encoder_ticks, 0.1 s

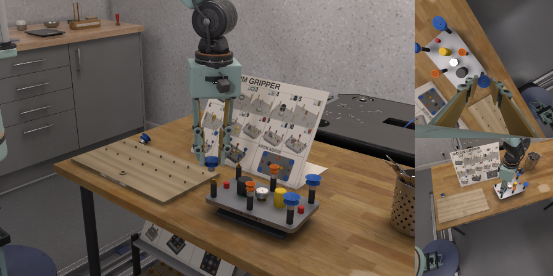R joints -21 55 91 1 36 60, 826 302 169, -2 0 -100, -64 -77 2, 38. Torso joints 252. Base. Camera 1532 -524 650, -61 70 -37, 75 66 0
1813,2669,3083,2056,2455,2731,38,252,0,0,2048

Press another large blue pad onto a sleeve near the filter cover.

1811,2680,3085,2054,2429,2735,29,252,0,0,2048
